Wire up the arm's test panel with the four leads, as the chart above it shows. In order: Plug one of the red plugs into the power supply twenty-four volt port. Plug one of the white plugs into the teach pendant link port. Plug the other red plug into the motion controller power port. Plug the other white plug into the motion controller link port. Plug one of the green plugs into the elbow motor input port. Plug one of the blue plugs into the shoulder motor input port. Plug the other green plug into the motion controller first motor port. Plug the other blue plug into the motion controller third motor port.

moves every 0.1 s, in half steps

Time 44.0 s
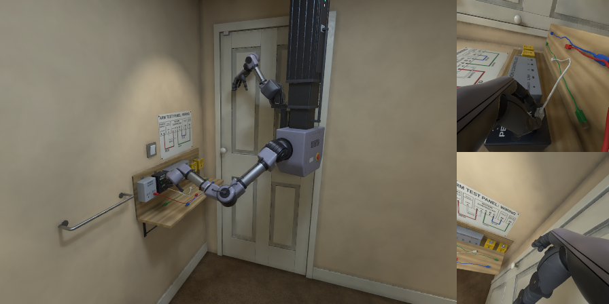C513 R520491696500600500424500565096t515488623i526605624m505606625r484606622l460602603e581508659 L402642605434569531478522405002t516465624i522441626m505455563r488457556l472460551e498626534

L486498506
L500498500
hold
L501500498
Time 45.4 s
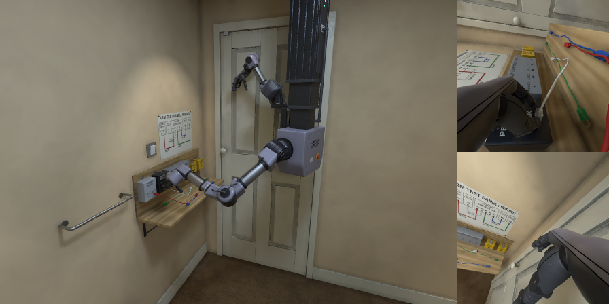C513 R520491695500600500424500565096t515488623i526605624m505606625r484606622l460602603e581508659 L401642605432566532476522405001t514464624i521441625m505455563r488457556l472460551e498626535

L477498508
L474496509t505468485
L475494507
L472494509
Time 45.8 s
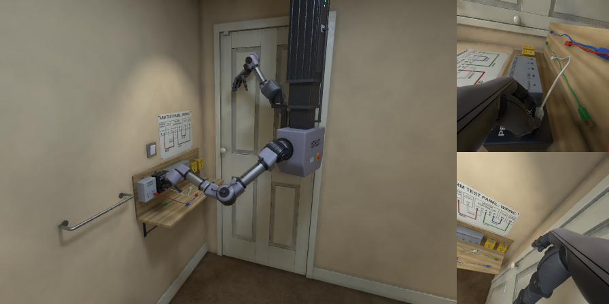C513 R521491695500600500424500565096t515488623i526605624m505606625r484606622l460602603e581508659 L399643606433566532476522405001t514464624i521441625m505455563r488457555l472460551e497625538

L472494509
L493496502499500502500
L494498500
hold
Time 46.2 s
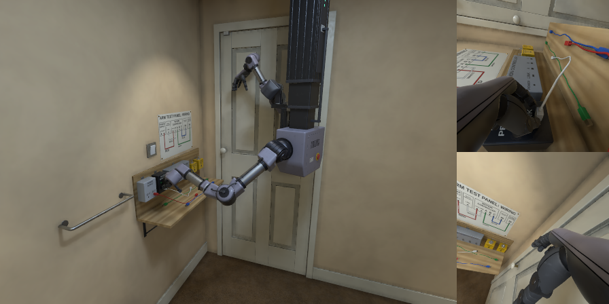C513 R520491696500600500424500565096t515488623i526605624m505606625r484606622l460602603e581508659 L399643606433567532476521405001t514464624i521441625m505455563r488457555l472460551e497626537

hold
hold
hold
L493498502501500502500
L496500501
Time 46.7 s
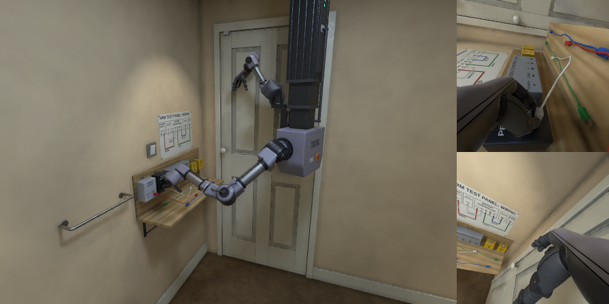C513 R520491696500600500424500565096t515488623i526605624m505606625r484606622l460602603e581508659 L400643606432566532476522405001t513464624i521441625m505455563r488457555l472460551e497626537

hold
L496498501
hold
Lt507468485
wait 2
L498498499
L503498497
